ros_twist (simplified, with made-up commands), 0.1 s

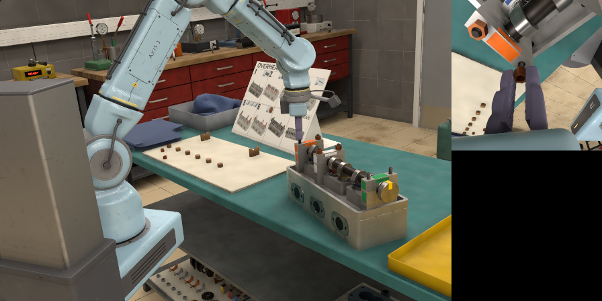R 439 -332 177, 0 -1 -100, -97 -25 0, 12. Base. Camera -688 -627 535, 87 39 -32, 38 -92 -9

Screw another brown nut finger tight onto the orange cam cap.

twist: {linear: {x: 0.000, y: -0.003, z: -0.016}, angular: {x: 0.00, y: 0.00, z: 0.00}}
gripper: {position: 0.000}
cmd_vel: {linear: {x: 0.000, y: 0.000}, angular: {z: 0.00}}
